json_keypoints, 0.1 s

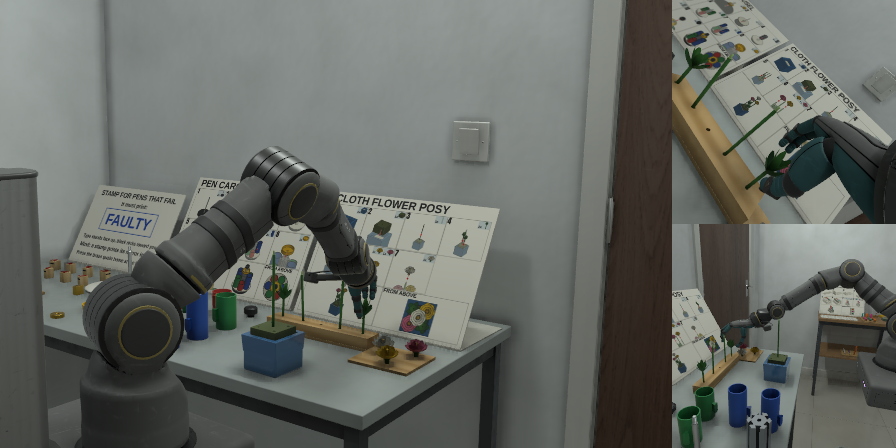R 681 90 88, 36 16 -92, 87 30 40, 47, tips 13 10 104, 17 69 105, 3 69 105. Base. Camera -529 -756 491, 79 59 -16, 61 -80 2
{"arm": {"points": [637.8, 70.9, 198.2, 652.6, 79.6, 74.9, 710.4, 99.9, 101.3], "thumb": [12.6, 9.8, 104.4], "index": [17.3, 69.0, 105.4], "middle": [3.1, 69.3, 105.3]}, "base": [0.0, 0.0, 0.000]}

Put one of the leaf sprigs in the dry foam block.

{"arm": {"points": [638.0, 71.1, 198.4, 655.9, 80.8, 76.4, 707.5, 99.0, 100.0], "thumb": [12.6, 14.8, 104.4], "index": [17.3, 64.0, 105.4], "middle": [3.1, 64.3, 105.3]}}
